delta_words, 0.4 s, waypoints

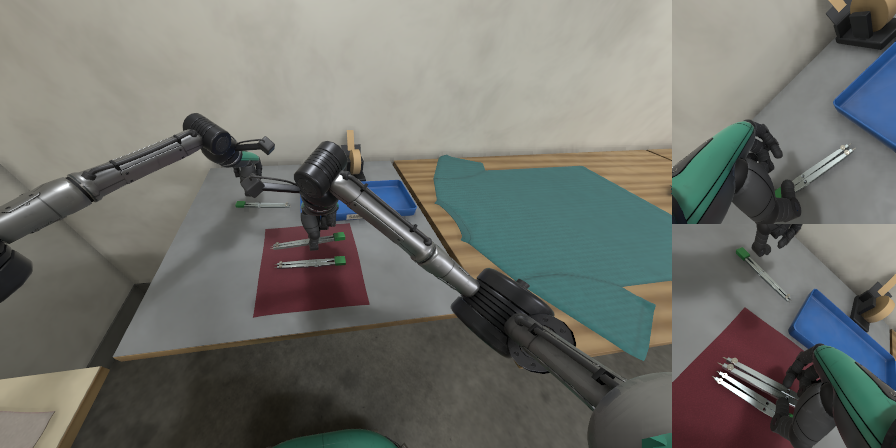R -41 378 329, 2 97 -25, -12 25 96, 6, tips 17 32 106, 18 61 108, 6 45 63, -10 43 56, -22 42 51. L -214 369 520, 0 100 0, -4 0 -100, 18, tips 17 -24 107, 17 -70 108, 6 -44 74, -10 -40 66, -21 -39 60. Base. Camera 431, 2 69 72, 100 -3 0

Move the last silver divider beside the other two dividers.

R left 1 down 40 away 2 cw 3 tipleft 4 close 6t500505497i502491496m500500500r500500500l501499501 L right 1 down 50 away 1 ccw 2 open 1t500500500i500501500m500500500r500500500l500500500 B500500500
